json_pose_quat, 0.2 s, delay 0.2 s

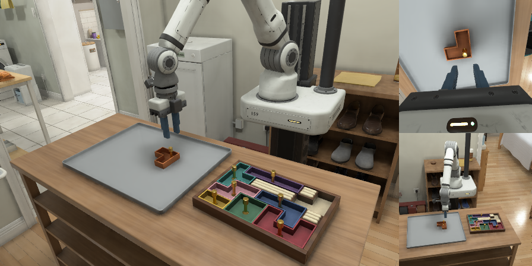R 526 -159 972, 0 1 -100, -99 11 0, 32. Base. Camera 1131 409 1378, -71 -54 -45, -58 81 -6
{"arm": {"position": [0.526, -0.159, 0.972], "rotation": [0.001, -0.667, 0.745, 0.004], "gripper": 0.032}, "base": [0.000, 0.000, 0.000]}

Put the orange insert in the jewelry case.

{"arm": {"position": [0.523, -0.174, 0.945], "rotation": [0.000, -0.690, 0.724, 0.003]}}
